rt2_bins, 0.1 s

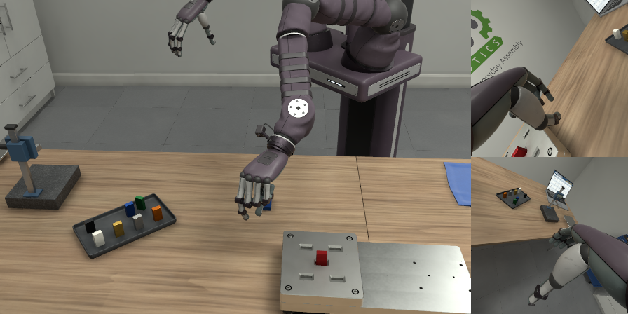R 520 -195 286, 0 0 -100, 100 0 0, 114, tips 15 -24 137, 21 109 141, 4 109 141, -13 110 136, -28 111 118. L 803 421 128, 29 14 -95, -94 -13 -31, 13, tips 15 -21 140, 15 -63 140, 7 -35 79, -9 -32 70, -22 -31 62. Camera 1356 1116 849, -50 -68 -54, -78 62 -5

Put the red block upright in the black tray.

0 128 128 128 128 128 128 0 128 128 128 128 128 128 128 128 128 128 128 128 128 128 128 123 143 129 119 129 140 225 128 128 128 128 128 128 128 128 128 128 128 128 128 128 128
